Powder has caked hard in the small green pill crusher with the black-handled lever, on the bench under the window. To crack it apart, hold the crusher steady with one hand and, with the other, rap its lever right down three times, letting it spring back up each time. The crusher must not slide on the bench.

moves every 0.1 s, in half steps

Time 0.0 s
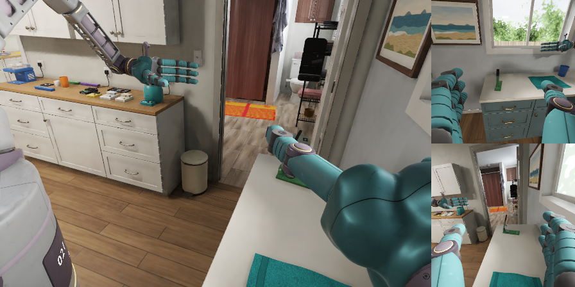C528 R554546329521508598597509479202t500381732i537616735m500616735r463616735e472448232 L461559514590508457457500410202t500620732i537383734m500383734r463383734e352472480

R498498496 L498496496
Rt500512505i500494503m500494503r500494503
R497496497t500550516i500470511m500470511r500470511
R502496495t500603513i500435516m500435516r500435516
Rt500643490i500420513m500420513r500420513 L505496496
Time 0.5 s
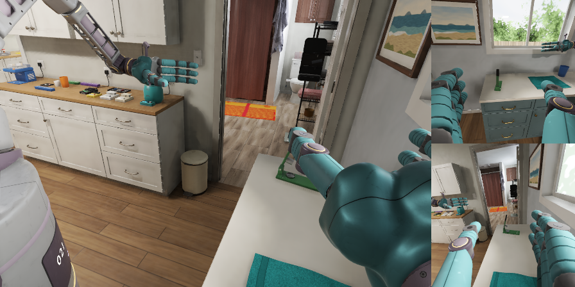C528 R554546330521508598597509479107t500441749i537576748m500576748r463576748e472448232 L461559514590508457457500410202t500620732i537383734m500383734r463383734e352472480

Rt500642462i500427504m500427504r500427504 L499496498
Rt500598459i500456499m500456499r500456499
Rt500542477i500486499m500486499r500486499
Rt500519489i500499499m500480497r500499499
Rt500511491i500493487m500463484r500493487
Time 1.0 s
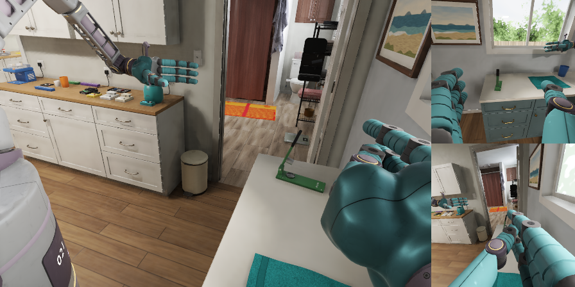C528 R554546329521508598597509479000t500528732i537522750m500547752r463522750e472448232 L461559515590508457457500410202t500620732i537383734m500383734r463383734e352472480

Rt500489499i500487460m500459457r500487460
Rt500478499i500495433m500470431r500495433
Rt500471501i500505442m500475434r500505442
Rt500470507i500507464m500472441r500507464
Rt500480505i500508492m500481462r500508492
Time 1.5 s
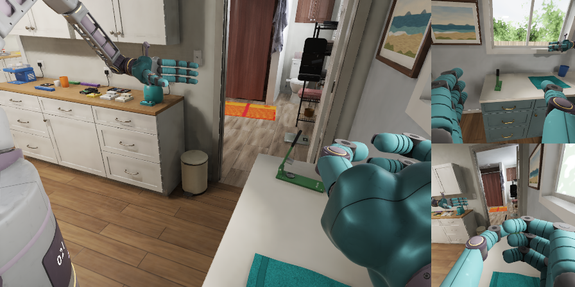C528 R554546329521508597597509479000t500504730i537512677m500520680r463512677e472448232 L461559515590508457457500410202t500620732i537383734m500383734r463383734e352472480

Rt500490502i500506495m500500490r500506495
Rt500495501i500505496m500501497r500505496
Rt500497502m500499498 Li500497499r500497499
Rt500500501 Li500483493r500483493
Rm500498499 Li500472487r500472487
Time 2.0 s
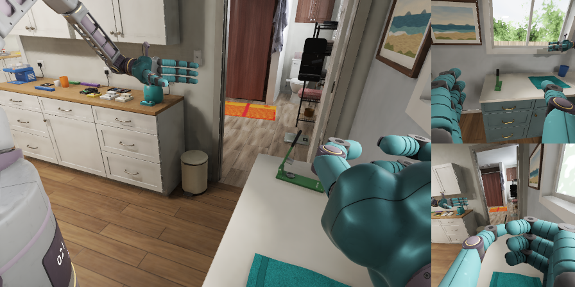C528 R554546329521508598597509479000t500498731i537518673m500520674r463518673e472448232 L461559515590508457457500410202t500620732i537379733m500383734r463379733e352472480

Li500462478r500462478
Rt500501501 Li500473482r500473482
Li500481485r500481485
Li500490491r500490491
Rt500501500m500499499
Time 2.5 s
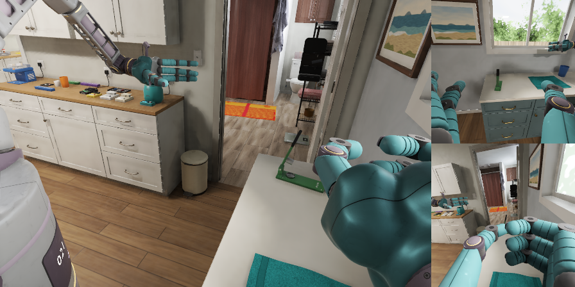C528 R554546329521508598597509479000t500499732i537518673m500519674r463518673e472448232 L461559515590508457457500410202t500620732i537339709m500383734r463339709e352472480

Rt500501500 Lt500499500m500501500
R498502510499500498500 L508502494t500494500m500506500
R496508528496498495500 L526512489503500503500t500488500m500512500
R496516552491496493500 L548526484504500505500t500489500m500512500
R497524571487494490500 L565536479505500507500t500490500m500511500
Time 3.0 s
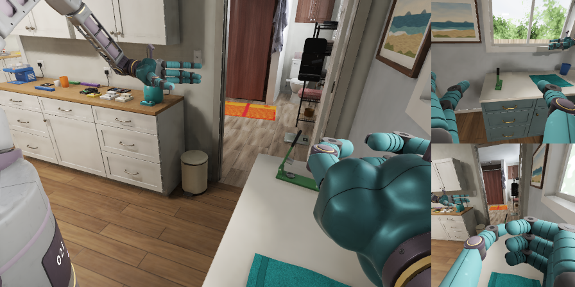C528 R554549337519511598598505480000t500500732i537518673m500518673r463518673e474448234 L467563513590510457456500410184t500608732i537336706m500396735r463336706e354473481

R495530587484494487500 L578544474506500508500t500493500m500511500
R493534598480494484500 L586550473509500511500t500494500m500511500
R493534603478494483500 L592552470512500512500t500494500m500511500
R491536603478492483500 L592554470512500512500t500493499m500511500
R491536603477492481500 L593556468510498513500t500492499m500511500
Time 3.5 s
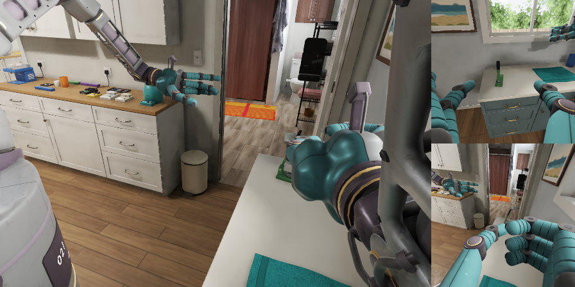C528 R553559362514523596599489488000t500500732i537518673m500518673r463518673e481450242 L490577506587520456454503411157t500598732i537336706m500413735r463336706e366478483

R494538604474494480500 L591556469510498513500t500492499m500511500
R494538604474494480500 L591556469512498514500t500492500m500512500
R493538603472492479500 L590556471512498514500t500491500m500512500
R495536602471492477500 L591558469512498514500t500491500m500512500
R496536604470492476500 L591558469513496516500t500490500m500505500
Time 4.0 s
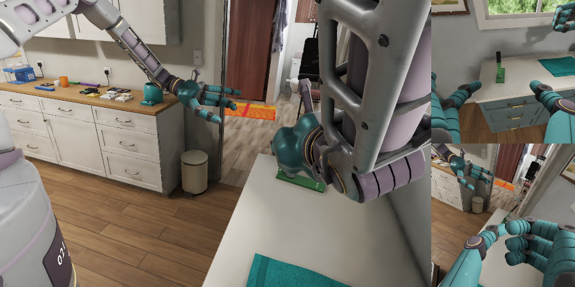C528 R553570389511541591596471501000t500500732i537518673m500518673r463518673e488451255 L513593499584532457453505412128t500586732i537336706m500430735r463336706e381483484

R497538601470492476500 L591560469515496515500t500490500m500505500
R495538597470492476500 L589558469515498515500t500490500m500504500
R498534590470492474500 L588560468515498515500t500490500
R497532586470492474500 L588560468516498517500t500490500m500502500
R500530578470492474500 L586562468517498519500t500501500i500500501m500504500r500500501
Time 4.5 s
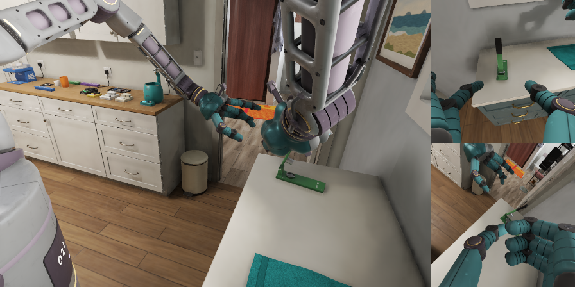C528 R552581413513559580587455519000t500500732i537518673m500518673r463518673e494452274 L535610492579546460451508413111t500573732i537336706m500434735r463336706e399489481

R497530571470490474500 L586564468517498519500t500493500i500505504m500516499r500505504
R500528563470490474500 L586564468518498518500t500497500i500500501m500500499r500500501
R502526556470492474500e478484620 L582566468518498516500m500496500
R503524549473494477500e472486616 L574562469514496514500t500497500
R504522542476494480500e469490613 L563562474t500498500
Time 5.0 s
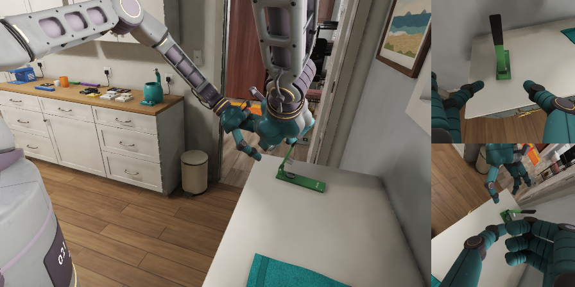C528 R553590428519573566574446539000t500500732i537518673m500518673r463518673e491450300 L556628485572560465449510415106t500569732i537336707m500435735r463336707e421497473

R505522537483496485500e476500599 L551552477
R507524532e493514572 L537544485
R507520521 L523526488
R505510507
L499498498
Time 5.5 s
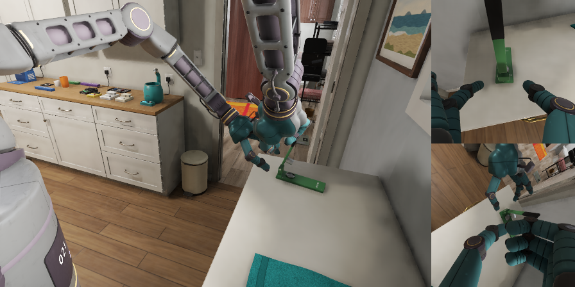C528 R555595434522576562571445543000t500500732i537518673m500518673r463518673e488451314 L563636482572561466450511414106t500569732i537336707m500435735r463336707e428506471

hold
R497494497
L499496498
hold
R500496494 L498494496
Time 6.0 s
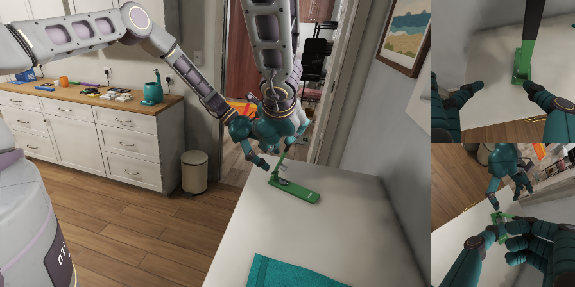C528 R555595434522575562571444543000t500500732i537518673m500518673r463518673e488451314 L563636482572561467451512414106t500569732i537336707m500435735r463336707e428506471

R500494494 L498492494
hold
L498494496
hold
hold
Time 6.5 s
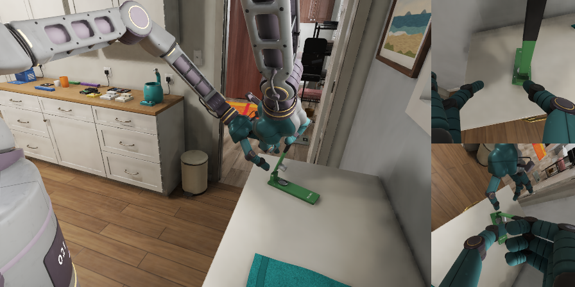C528 R555594434522575562571444543000t500500732i537518673m500518673r463518673e488451314 L563636482572561467451512414106t500569732i537336707m500435735r463336707e428505471

R498496496 L495498487503504501500t500495500m500505500
L491500473503508503500t500489500m500511500
L489506457502514506500t500488500m500512500
L489512448503518507500t500488500m500512500
L498520444503520507500t500488500m500512500
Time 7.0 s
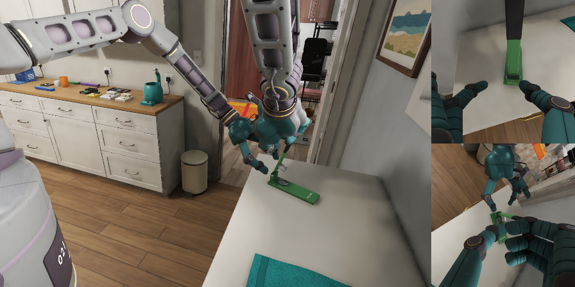C528 R555594434522575562571444543000t500500732i537518673m500518673r463518673e488451314 L561638474566564461442512420080t500556732i537336707m500448735r463336707e430504469

L508524447503520507500t500498500m500503500
L514526460502514506500t500493499i500505505m500510498r500505505
L516520472t500496500i500500499m500503500r500500499
L513514479t500495499i500501501m500506499r500501501
L509508485t500490498i500505504m500513497r500505504
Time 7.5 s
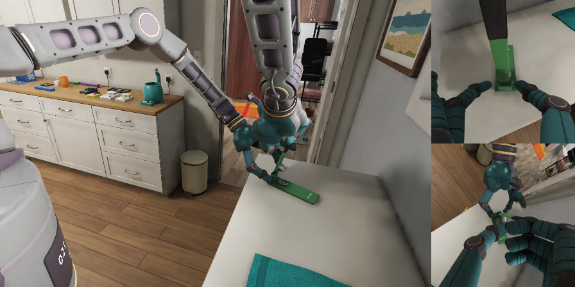C528 R555594434522575562571444543000t500500732i537518673m500518673r463518673e488451314 L564644466561567457435511425064t500549732i537337708m500457734r463337708e438510464

L505502491t500498500i500498499m500502500r500498499
Li500498498m500496501r500498498
hold
hold
hold
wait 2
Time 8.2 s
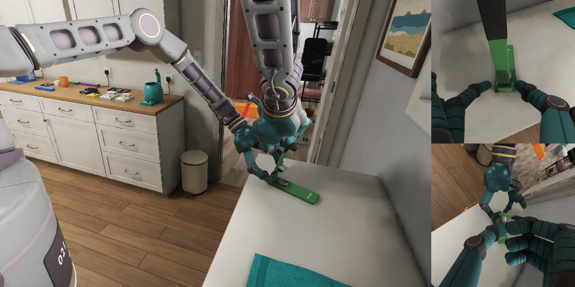C528 R555594434522575562571444543000t500500732i537518673m500518673r463518673e488451314 L565645465561567457435511425063t500547732i537336707m500455734r463336707e438510464

L497496499
hold
hold
hold
R500496504499500498500 Lt500498500m500502500
R504498514499498498500 L498494496498498501500t500495500m500504500
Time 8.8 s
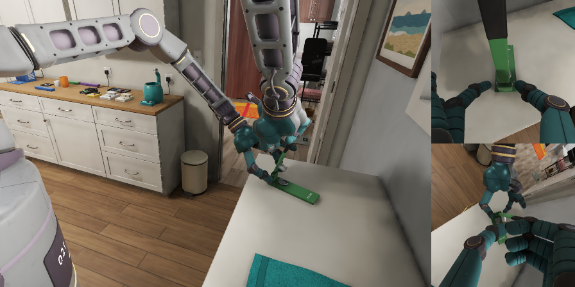C528 R555594435522575562571444543000t500500732i537518673m500518673r463518673e488451314 L564645465561567457435511425062t500546732i537336707m500456734r463336707e438510464

R504500526499496498500 L498494496
R509502533498496496500 Lt500495500m500504500
R511502543498496494500 Lt500496500m500504500
R515502546496496495500 Lt500496500m500504500
R516502548498494494500 Lt500496500m500504500
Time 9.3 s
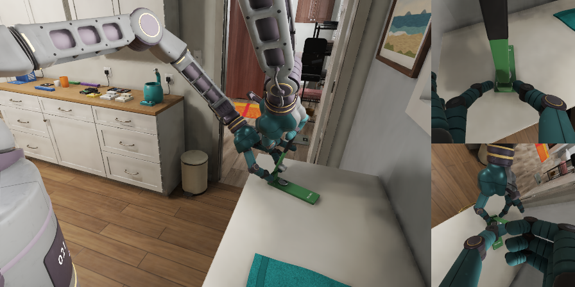C528 R558596445521577561568444548000t500500732i537518673m500518673r463518673e486453326 L564645465561566457436510424049t500539732i537336707m500462734r463336707e438510464

R518504544498494494500 Lt500496500m500504500
R521508541498494494500 Lt500501500m500504500
R522506543498494494500 L501496497t500501500m500504500
R522508538497494493500 L499498498m500504500
R521508535 L498500496m500504500
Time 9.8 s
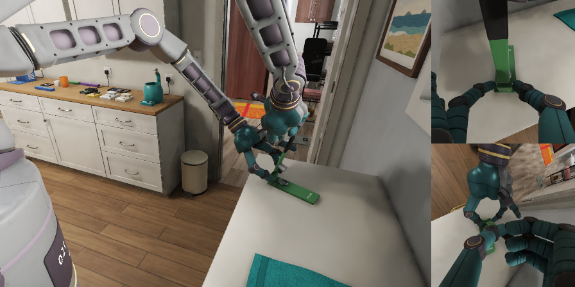C528 R564598456519578560562443554000t500500732i537518673m500518673r463518673e484460340 L564645465561566457436510424043t500539732i537336707m500468734r463336707e438510464

R517508525500498496500 L498500496m500504500
R515504520 Lm500504500
R510502513 L498498496m500504501
R517502499 L498498496m500504501
R555516460e533536491 Lm500499500
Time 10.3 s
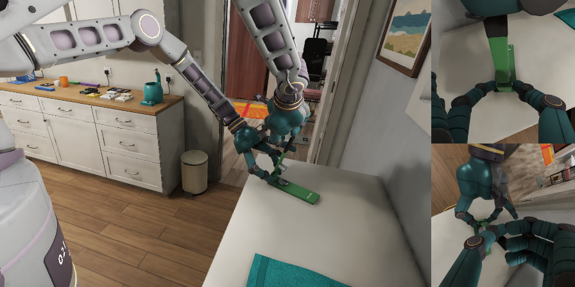C528 R568600460520578560561443554000t500500732i537518673m500518673r463518673e484466346 L564646465561566457436510424039t500539732i537336707m500472735r463336707e438511464

R599536415 Lt500494499i500503503m500508497r500503503
R626576391 Lt500488497i500510508m500516494r500510508
R622614393 Lt500484495i500510508m500524491r500510508
R593662416 Li500510508m500522491r500510508
R563676443e580660469 L498496501t500485495i500510507m500523491r500510507e512514488
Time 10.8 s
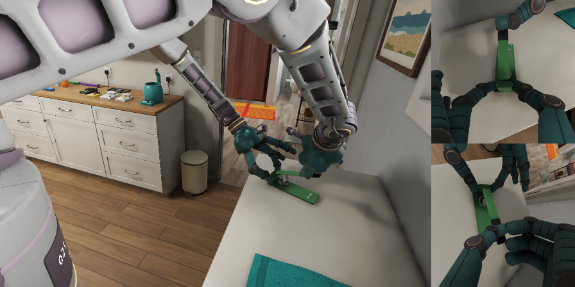C528 R595627438518579559562444555000t500500732i537518673m500518673r463518673e502487337 L564646465561567458436510424034t500537731i537347715m500474734r463347715e438511464

R528626469e549616482 L498496501i500510507r500510507e513512490
R506536489e517540489 Li500511507r500511507
R482430503e482448503 L497496497i500511507r500511507
R455356532t500492504e450392521 L497496499i500511506r500511506
R424316566t500494503e422364541 Lt500485496i500511506r500511506
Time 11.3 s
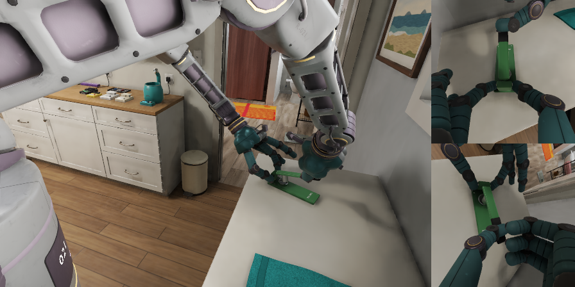C528 R593620440521576561561441553000t500501732i537518673m500518673r463518673e504488333 L565646465561566457436510424034t500536731i537364726m500474734r463364726e439510464

R390344585e404382566 L497496497i500511506r500511506
R372398603 Li500510505r500510505
R377436601 L499496498
R416470568
R475488517t500500501
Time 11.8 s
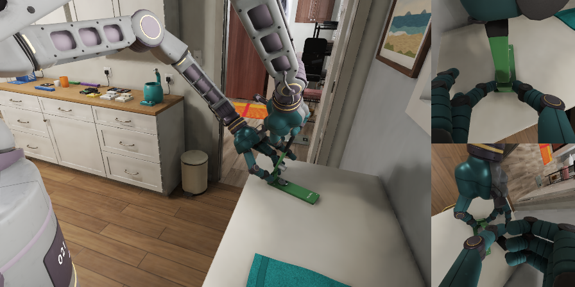C528 R568600461522577559561442553000t500497733i537518673m500518673r463518673e484466345 L564646465561566457436510424034t500537731i537375731m500474734r463375731e439511463

R550512453t500502499 L502496495
R598536414 L500496496
R624576392e590592452
R618612399t500502499 L497496499
R592658418 L497496499
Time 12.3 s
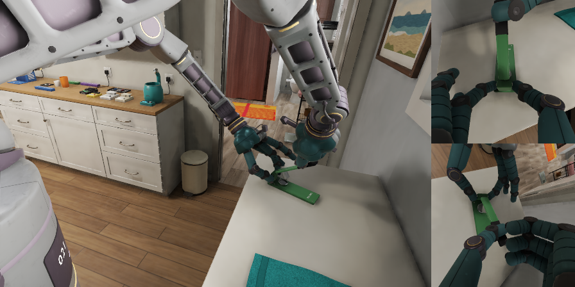C528 R591618441519578559561444555000t500500732i537518673m500518673r463518673e497479339 L564646465561567457436510424034t500537731i537375732m500474734r463375731e439510464

R564676441
R531626465t500501499
R506536489 L497496499
R481430506t500492504e479448507 L499496498
R455356532t500492504e447390524
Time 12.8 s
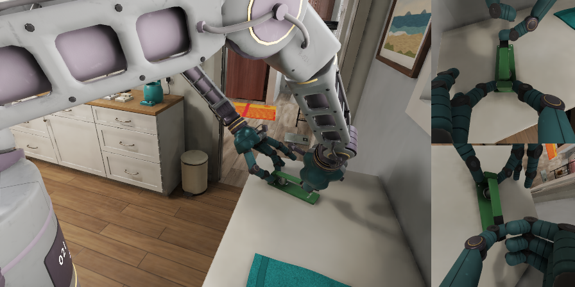C528 R595630437520577561561442553000t500503730i537518673m500518673r463518673e507496333 L565646465561566457436510424034t500537731i537375732m500474734r463375731e439511464

R424314566t500494503 L497496497
R391342587t500495503 L495496498502500499500
R372396603 L497496499
R377436601
R417470567
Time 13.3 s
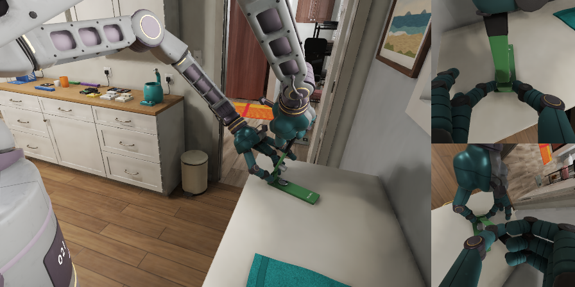C528 R569601459521577560561442553000t500498733i537518673m500518673r463518673e487467343 L564646465561566457436510424034t500537731i537375732m500474734r463375731e439511463

R474488520
R551512455t500502499e527530491 L500496496
R599534415e563558465 L500496496
R622574393e591592449
R617614397t500502499e599620446
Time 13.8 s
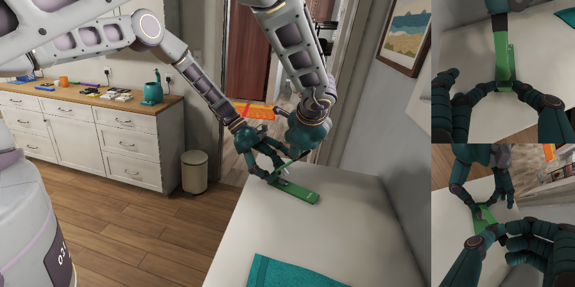C528 R586611446520578559561443555000t500499733i537518673m500518673r463518673e493473341 L564646465561567457436510424034t500537731i537375732m500474734r463375731e439511463

R593660416t500502499e596650456
R564676441t500502499e581662466 L499496498
R532626467
R508536488
R483428505
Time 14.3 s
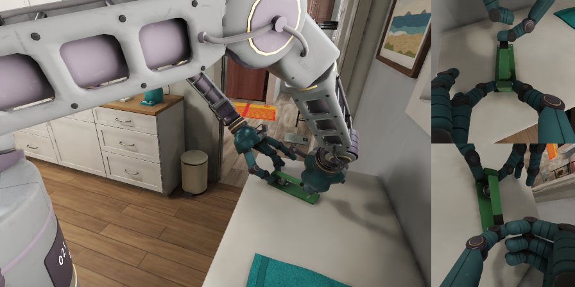C528 R597637436519578560561443554000t500506729i537518673m500518673r463518673e508499334 L564646465561567457436510424034t500537731i537375732m500474734r463375731e439511463

R457356531t500491504
R422316567t500493503e420360542
R391342587e403380569
R371394606t500496502e404416581
R377434601
